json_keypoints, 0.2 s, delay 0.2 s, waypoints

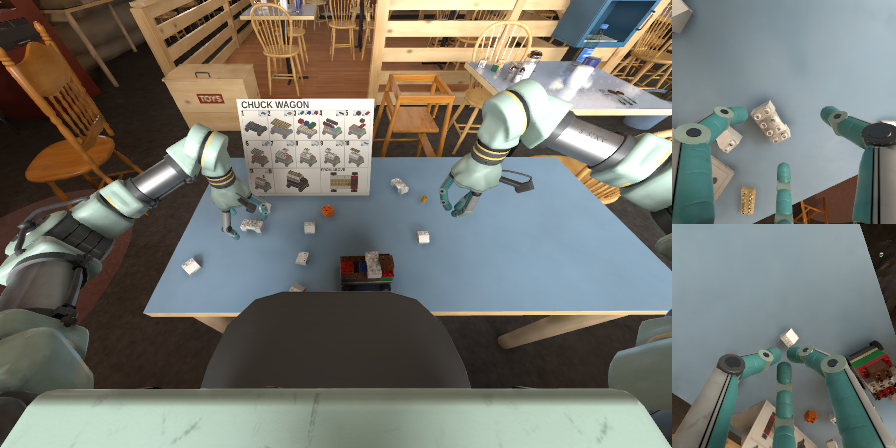R 479 -298 870, 0 0 -100, -43 90 0, 9, tips 0 -12 146, 11 6 147, -11 6 147. L 509 265 783, 0 0 -100, -99 16 0, 92, tips 0 54 146, 46 -27 147, -47 -27 147. Base. Head 0 52. Camera 101 0 1286, 62 0 -79, 0 -100 0
{"right": {"points": [479.3, -297.2, 990.2, 485.4, -310.8, 870.3, 473.0, -284.6, 870.2], "thumb": [0.0, -12.3, 146.4], "index": [11.0, 6.1, 146.7], "middle": [-10.7, 6.5, 147.0]}, "left": {"points": [509.4, 265.3, 902.9, 453.9, 274.2, 783.0, 564.5, 256.0, 782.8], "thumb": [0.0, 54.1, 146.4], "index": [46.4, -27.1, 146.8], "middle": [-46.8, -27.3, 146.8]}, "base": [0.0, 0.0, 0.000], "head": [-0.001, 0.901]}

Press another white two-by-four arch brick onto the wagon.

{"right": {"points": [479.5, -298.0, 990.2, 485.6, -310.9, 870.1, 472.9, -284.5, 870.2], "thumb": [0.0, -12.1, 146.9], "index": [11.2, 6.0, 146.7], "middle": [-10.9, 6.5, 146.9]}, "left": {"points": [509.0, 265.0, 869.9, 454.4, 274.9, 749.8, 564.2, 255.1, 750.1], "thumb": [0.0, 53.9, 146.4], "index": [46.7, -27.2, 146.8], "middle": [-46.3, -26.6, 146.9]}, "head": [0.002, 0.900]}
